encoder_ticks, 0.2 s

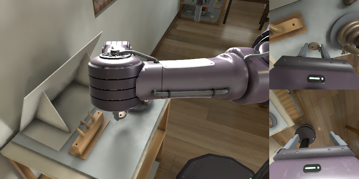R joints -27 142 31 115 -60 36 152, 446 -251 286, 0 0 -100, 0 -100 0, 110. L joints 99 53 -122 103 -65 0 134, 457 276 65, 1 0 -100, -7 -100 0, 42. Torso joints 730. Base. Camera 49 647 731, 48 -53 -70, -75 -67 -1
1742,3668,2395,3356,1365,2460,3773,110,3175,2651,665,3216,1309,2044,3576,42,730,0,0,2048

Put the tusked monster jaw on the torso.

1739,3668,2395,3355,1366,2458,3773,110,3240,2653,683,3243,1250,2093,3554,37,731,0,0,2048
